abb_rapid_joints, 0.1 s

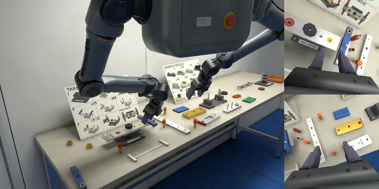R joints 4 76 -57 130 -8 -52 -92, 341 -305 195, 53 0 -85, 0 -100 0, 66. L joints 35 13 -88 92 -40 -83 -28, 365 -18 104, 51 10 -86, 40 -91 13, 41. Torso joints 670. Base. Camera -585 478 618, 85 -42 -33, -45 -89 -3
T_ROB_R: MoveAbsJ [3.8,76.0,-56.5,130.0,-7.7,-52.1,-91.6], vmax, fine, tool0;
T_ROB_R: g_MoveTo 65.7;
T_ROB_L: MoveAbsJ [35.3,13.1,-88.5,91.6,-39.8,-82.6,-28.1], vmax, fine, tool0;
T_ROB_L: g_MoveTo 41.1;
Set_torso [669.9];
Set_base [0.0,0.0,0.0];

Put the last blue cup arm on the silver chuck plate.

T_ROB_R: MoveAbsJ [3.8,75.9,-56.6,130.0,-7.6,-52.2,-91.7], vmax, fine, tool0;
T_ROB_L: MoveAbsJ [35.4,22.8,-93.7,101.9,-29.0,-83.4,-14.2], vmax, fine, tool0;
Set_base [-0.1,0.2,0.0];
